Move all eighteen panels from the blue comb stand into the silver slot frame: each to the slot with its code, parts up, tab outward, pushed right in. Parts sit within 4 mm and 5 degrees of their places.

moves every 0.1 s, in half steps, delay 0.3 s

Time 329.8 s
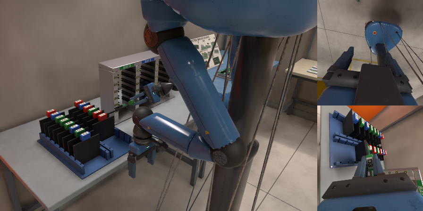C527 R474641530410544498458416534020e601625507 L491671444500600500564500576094e552605393

R526516565521512518500
R520518562522512516500
R517520559520510516500
R514516560519510518500
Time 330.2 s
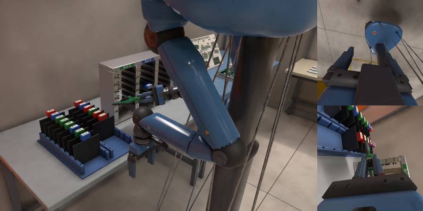C527 R480643545404526511477405522020e604622497 L491671444500600500564500576094e552605393

R514512560519512518500
R513506553517512517500
R510502542514510514500
R508500526510508508500
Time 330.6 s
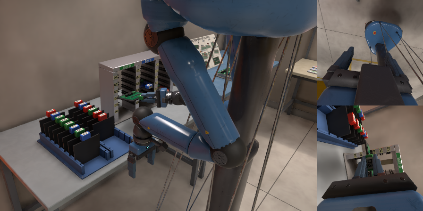C527 R484647557403513520489401511020e599623493 L491671444500600500564500576094e552605393

R506498513505506504500
R502498505
R500498500
hold
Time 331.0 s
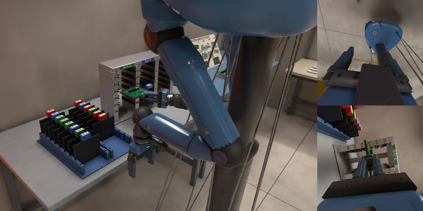C527 R486648567404501529499400501020e594625493 L491671444500600500564500576094e552605393

hold
R486498514502498501500
R472496530
R453498547501500503500
R437500558
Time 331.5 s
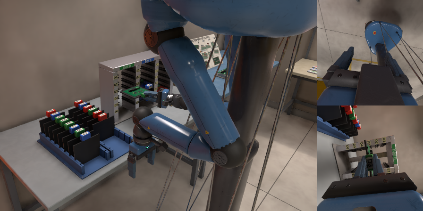C527 R486648567404500529500400500020e594625493 L491671444500600500564500576094e552605393

R425498566
R425498566
R440498555
R459498538
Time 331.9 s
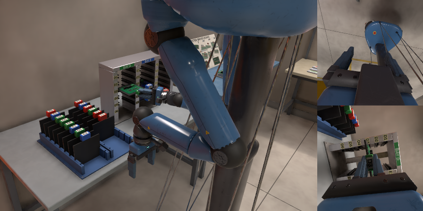C527 R476648577404499529501400500020e585628503 L491671444500600500564500576094e552605393

R475496521
R488498509500500500514
R497498501500500500511
R500498500
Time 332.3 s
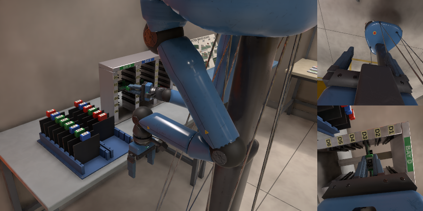C527 R462648589404499529501400500020e573629516 L491671444500600500564500576094e551605393

hold
hold
hold
hold
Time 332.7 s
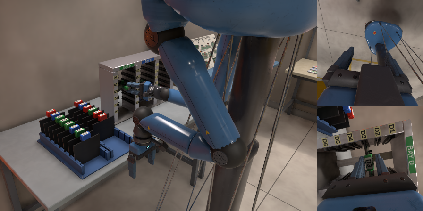C527 R461647590404499529501400500034e572629518 L491671444500600500564500576094e552605393

R503500499
hold
R502500501
R502500501
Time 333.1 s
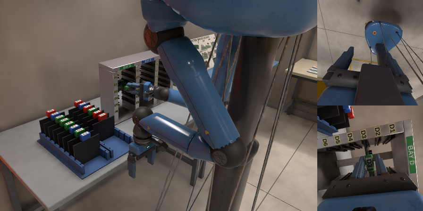C527 R461648590404499529501400500031e572629518 L491671444500600500564500576094e551605393

hold
hold
R525498479
R543500458499498497500
R526500446492494493500
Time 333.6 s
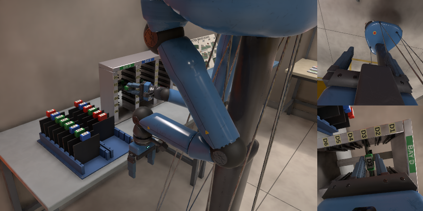C527 R461648590404499529501400500031e572629517 L491671444500600500564500576094e551605393

R498500442484488486500
R482502443479486482500
R472502447478488479500
R461504450477488477500
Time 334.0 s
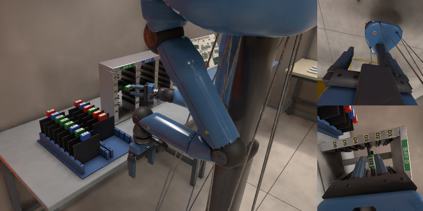C527 R467648582404503527498400503031e578629511 L491671444500600500564500576094e551605393

R451504448477488477500
R446506444477492477500
R440508442475492474500
R440508438474494472500
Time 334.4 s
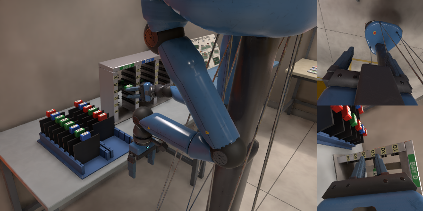C527 R462648571403519517483403516031e580629511 L491671444500600500564500576094e551605393

R441508434474496472500
R445508429476498472500
R452506425476498472500
R461502420476498472500
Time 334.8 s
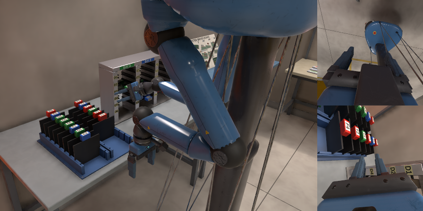C527 R448650557409542504461414533031e572629517 L491671444500600500564500576094e551605393

R464500417476500472500
R469500416476500472500
R471498415476498472500
R472496413476498472500
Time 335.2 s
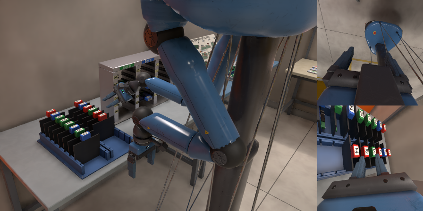C527 R437652540421560494444431546031e560628520 L491671444500600500564500576094e551605393

R472496411476500472500
R472498411477502470500
R475502410477502470500
R482512408479500471500
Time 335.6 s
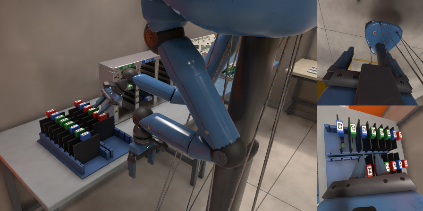C527 R431651521435574482432454557031e546625520 L491671444500600500564500576094e551605393

R487520412478500473500
R490520426481502476500
R496516445487502483500
R500510466491502490500
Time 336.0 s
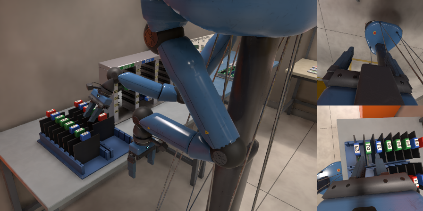C527 R426652503451582471426478563031e532619517 L491671444500600500564500576094e551605393

R500504483495500496500
R502502494
R501500498500500500500
R500500500
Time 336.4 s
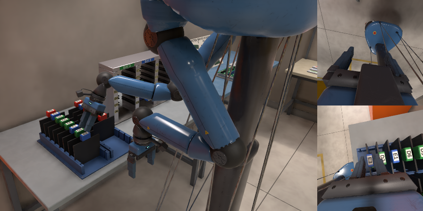C527 R425656488464585461425498566031e525615514 L491671444500600500564500576094e551605393

hold
hold
hold
R499500502
hold
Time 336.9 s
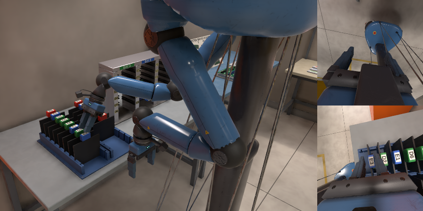C527 R425657487465585460425499566031e525615513 L491671444500600500564500576094e552605393

R499498502
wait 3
R501524498
R501546498498500499500
R503540499
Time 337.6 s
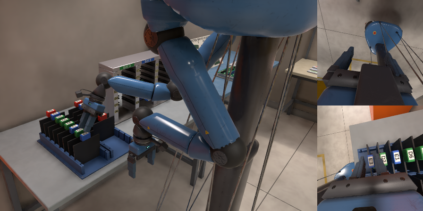C527 R424657488465585460425499566031e525615514 L491671444500600500564500576094e552605393

R500522500500500500469
R500512500
hold
hold
